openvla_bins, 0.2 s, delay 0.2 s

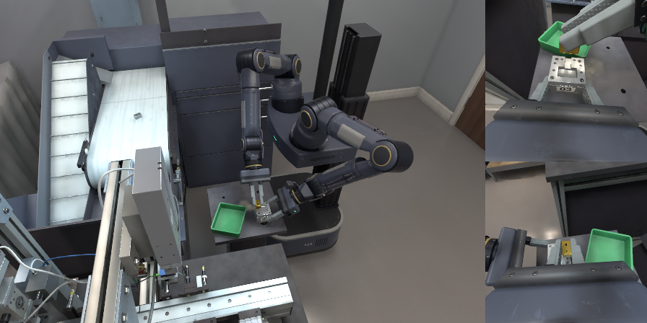R 57 151 1170, 10 98 -18, -99 9 -9, 17. L 98 199 1224, -81 51 29, -16 -66 73, 60. Camera 1660, -1 -74 -67

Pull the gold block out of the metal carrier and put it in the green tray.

100 137 131 129 133 132 1 128 128 128 128 128 128 116
